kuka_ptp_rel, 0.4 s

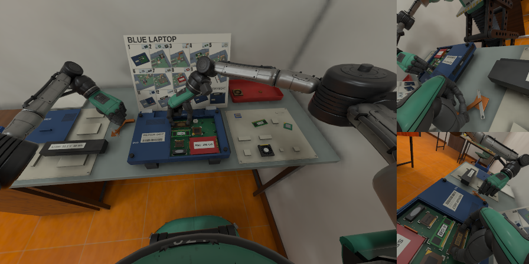R joints 89 24 -94 74 120 -61 -47, 498 21 35, -21 0 -98, 1 100 0, 27, tips 16 18 125, 15 76 126, 6 43 67, -10 40 59, -21 40 54. L joints 68 31 -44 42 90 -109 -115, 537 276 2, -5 -8 -100, 52 85 -9, 0, tips 18 -39 106, 19 -51 108, 7 -44 68, -10 -41 60, -22 -41 55. Torso joints 235. Base. Head -6 46. Camera 138 -8 452, 59 -7 -80, -10 -100 1

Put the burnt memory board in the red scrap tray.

R: PTP_REL {A1 0.21, A2 0.02, A3 0.20, A4 0.05, A5 0.03, A6 -0.29, A7 0.22}
R: GRIP(12.1)
R: SET_thumb({thumb_x -0.5, thumb_y -1.5, thumb_z 0.1})
R: SET_index({index_x -0.3, index_y 1.3, index_z 0.5})
R: SET_middle({middle_x 0.0, middle_y 0.0, middle_z -2.3})
R: SET_ring({ring_x 0.0, ring_y 0.5, ring_z -0.9})
R: SET_little({little_x -0.5, little_y 1.1, little_z -2.2})
L: PTP_REL {A1 0.14, A2 -0.17, A3 -0.08, A4 -0.42, A5 -0.08, A6 0.00, A7 -0.20}
